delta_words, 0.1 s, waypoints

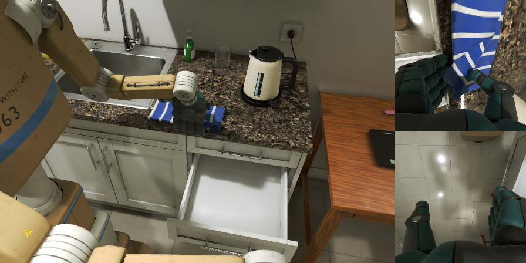R 103 752 167, 0 100 0, 20 0 98, 156, tips 0 -96 181, 43 93 184, 14 93 184, -14 93 184, -43 93 184. L -14 834 905, 8 91 40, 18 -41 89, 55, tips 0 40 180, 43 -41 183, 14 -41 183, -14 -41 183, -43 -41 183. Camera 1784, 0 71 71, 100 0 0

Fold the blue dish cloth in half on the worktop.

R right 0 tipaway 0 L near 1 tipaway 0 close 2t500501501i500502500m500502500r500502500l500502500
